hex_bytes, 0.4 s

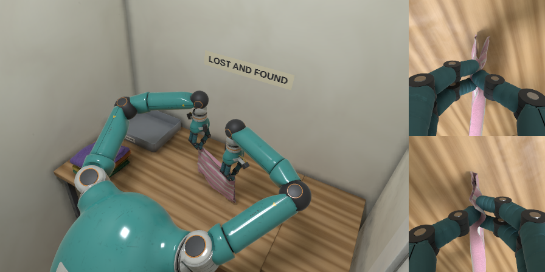R 143 899 874, 5 100 3, -82 6 -58, 0, tips 0 -4 142, 12 7 144, -12 7 144. L 16 899 1052, 4 100 2, 82 -5 58, 0, tips 0 3 142, 12 -6 144, -12 -7 144. Base. Camera 1885, 2 63 78, 100 -4 0

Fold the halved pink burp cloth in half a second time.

8AF95B7468AC843AF1FFF80080080080080080080080080071793B7757307DAADAFFF800800800800800800800800800800800800
